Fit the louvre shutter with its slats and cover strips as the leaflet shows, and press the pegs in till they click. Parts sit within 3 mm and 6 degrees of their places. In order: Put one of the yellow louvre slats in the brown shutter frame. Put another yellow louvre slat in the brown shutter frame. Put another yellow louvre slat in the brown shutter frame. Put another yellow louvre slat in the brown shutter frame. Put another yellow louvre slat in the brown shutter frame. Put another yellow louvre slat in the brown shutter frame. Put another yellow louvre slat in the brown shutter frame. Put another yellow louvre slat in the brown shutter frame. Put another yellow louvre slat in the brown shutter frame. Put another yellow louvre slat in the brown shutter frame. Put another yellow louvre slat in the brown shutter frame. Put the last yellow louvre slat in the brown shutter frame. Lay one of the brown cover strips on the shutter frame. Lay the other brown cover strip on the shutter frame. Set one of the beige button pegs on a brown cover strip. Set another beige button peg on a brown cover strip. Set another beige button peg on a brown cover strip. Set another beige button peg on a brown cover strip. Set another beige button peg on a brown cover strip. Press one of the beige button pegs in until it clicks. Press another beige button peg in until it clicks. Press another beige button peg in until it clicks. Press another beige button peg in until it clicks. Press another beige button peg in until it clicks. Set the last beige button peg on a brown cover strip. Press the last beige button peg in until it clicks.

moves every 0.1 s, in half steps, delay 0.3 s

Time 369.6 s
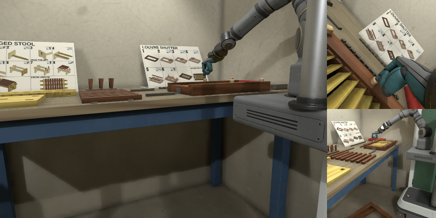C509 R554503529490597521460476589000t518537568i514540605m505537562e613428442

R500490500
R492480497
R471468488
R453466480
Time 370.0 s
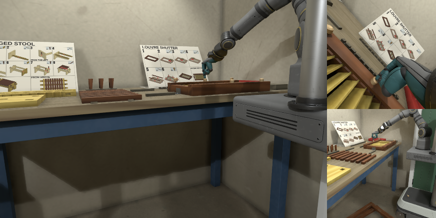C509 R555503529491597520460478589000t518537568i514540605m505537562e614428442

R431474472502496499500
R416484467500492500500i500499500e471500504
R408494464500488500500e469506511
R403498462500488500500e469510513
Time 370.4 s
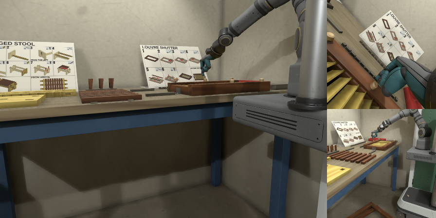C509 R549498527491598520460478589000t518537568i514541605m505537562e611426440

R405500461500486500500
R405498461500486500500
R416500467500488500500
R428504472500492500500
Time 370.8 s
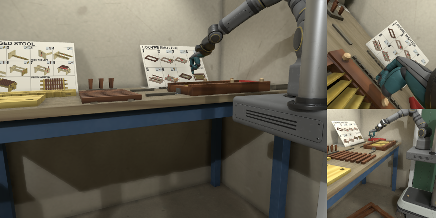C509 R536497521490598520455478587000t518537568i515540604m505537562e607427442

R447510482501494502500
R465514488
R481512493
R489508496
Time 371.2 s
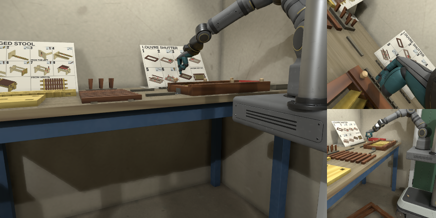C509 R519498515489598519449478583000t518537568i515539604m505537562e600429444

hold
hold
hold
R502502499
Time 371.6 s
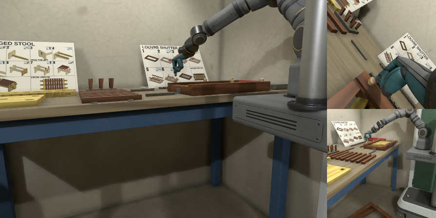C509 R515500513488597519448478582000t518537568i515539604m505537562e598430445

R502504499
R502506499
R502508499498502501500
R502508499
R501508502
